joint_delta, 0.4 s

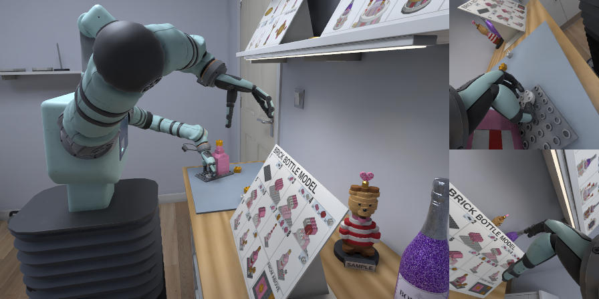R joints 121 87 -81 135 -148 123 -141, 413 -265 383, 16 -27 -95, 93 -27 23, 81, tips 13 -10 103, 18 89 104, 3 89 105. L joints 18 72 -30 112 106 -57 -25, 395 281 24, 2 -2 -100, -43 90 -2, 16, tips 14 -20 91, 14 -59 92, 5 -37 62. Torso joints 274. Base. Camera 228 -883 504, 19 94 -29, 98 -20 -2

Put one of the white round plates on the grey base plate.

Rt500500500 L502492501488522493476501t500500500i500500500m500500500 B500500500
